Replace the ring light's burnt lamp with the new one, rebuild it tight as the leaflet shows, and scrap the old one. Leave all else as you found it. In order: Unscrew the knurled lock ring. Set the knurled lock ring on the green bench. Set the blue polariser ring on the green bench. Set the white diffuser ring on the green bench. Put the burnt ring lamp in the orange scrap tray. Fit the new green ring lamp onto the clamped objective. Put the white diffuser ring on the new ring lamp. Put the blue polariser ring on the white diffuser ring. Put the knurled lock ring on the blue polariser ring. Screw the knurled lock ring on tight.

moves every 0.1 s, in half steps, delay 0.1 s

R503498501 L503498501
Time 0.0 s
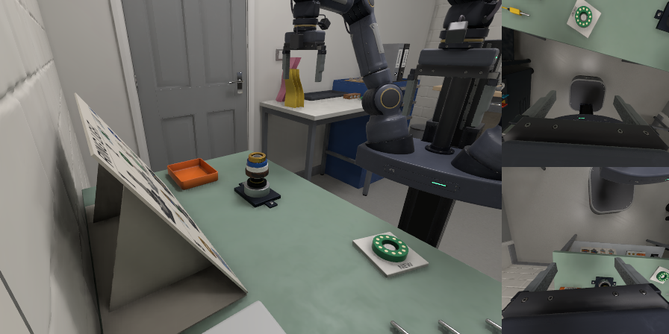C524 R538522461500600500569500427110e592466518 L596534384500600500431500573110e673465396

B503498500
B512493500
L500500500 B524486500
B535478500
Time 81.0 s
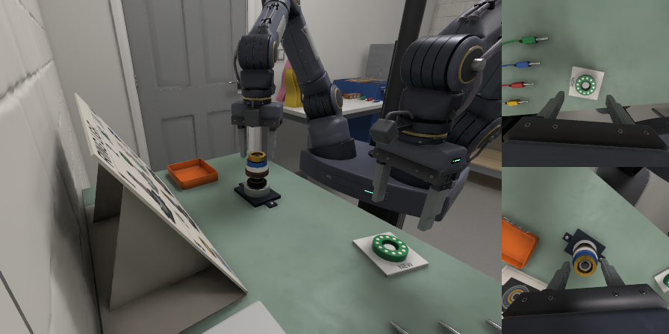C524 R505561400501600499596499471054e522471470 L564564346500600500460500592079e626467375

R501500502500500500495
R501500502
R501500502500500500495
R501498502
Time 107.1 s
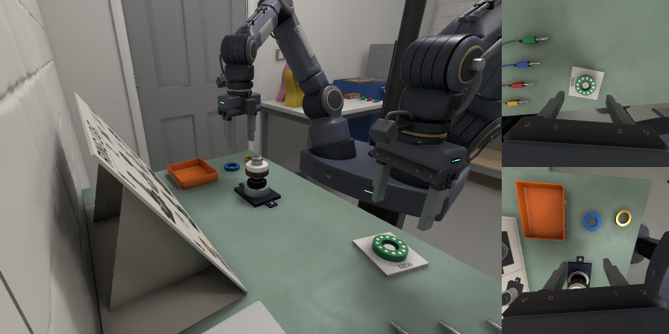C524 R494559421500600500573500569067e520471490 L564564346501600500460500592079e626467375

R532484436
R535496437
R535500439
R529506445
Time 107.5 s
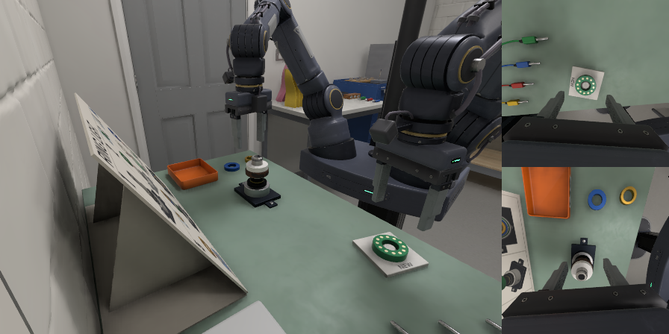C524 R500556408500600500573500569067e517472482 L564564346501600500460500592079e626467375

R524512453
R515524471
R508534490
R504540502
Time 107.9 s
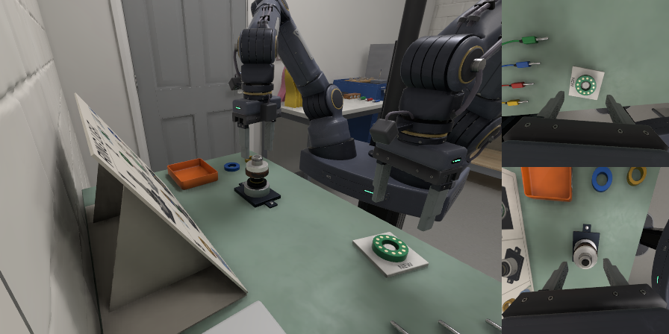C524 R505560400500600500573500569067e514475473 L564564346501600500460500592079e626467375

R502538503
R501530502
R501520502
R501510502
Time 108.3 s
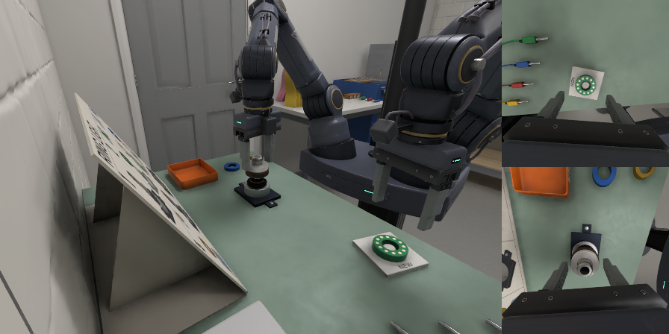C524 R505567400500600500573500569067e512477471 L564564346501600500460500592079e626467375

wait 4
R501498502500500500494
hold
hold
hold
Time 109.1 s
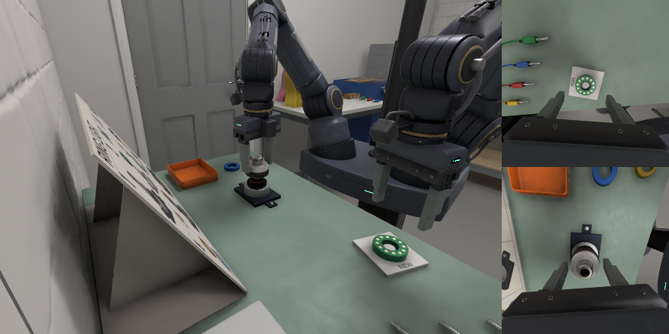C524 R505568400500600500573500569067e512477471 L564564346501600500460500592079e626467375

R501500502500500500494
hold
R501498502500500500494
hold
